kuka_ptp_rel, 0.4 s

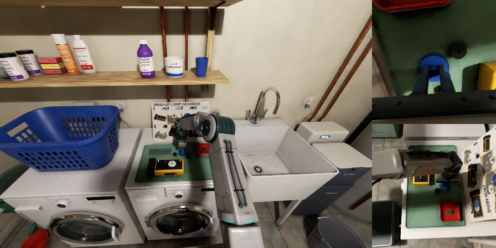R joints 3 56 23 73 -23 55 -63, 685 107 25, 0 0 -100, -100 5 0, 18. Torso joints 536. Base. Camera 12 142 715, 82 -7 -57, -9 -100 0

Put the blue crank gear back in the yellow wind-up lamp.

PTP_REL {A1 0.14, A2 -3.88, A3 0.86, A4 1.04, A5 1.09, A6 2.80, A7 0.10}
GRIP(0.1)
